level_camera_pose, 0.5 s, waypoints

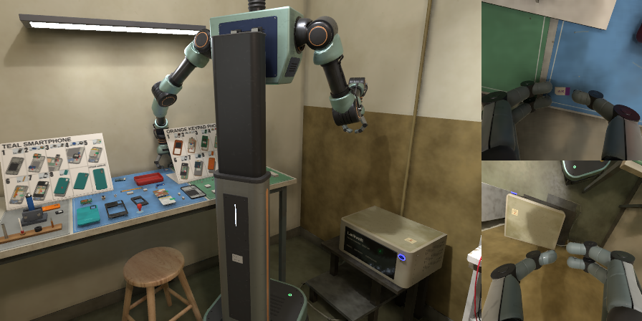R 556 280 1430, 0 100 0, -78 0 63, 13, tips 0 -15 130, 12 14 130, -12 15 131. L -457 496 1636, 0 100 0, -74 0 -67, 27, tips 0 23 129, 12 -21 131, -12 -21 131. Base. Camera 511, -1 27 96, 100 3 0
R639570607500600500422500563013t500500500i500500500m500500500 L386624659500600500426500433027t500500500i500500500m500500500 B500500500

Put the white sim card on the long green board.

R639570608500600500422500563013 L385627659500600500426500433026
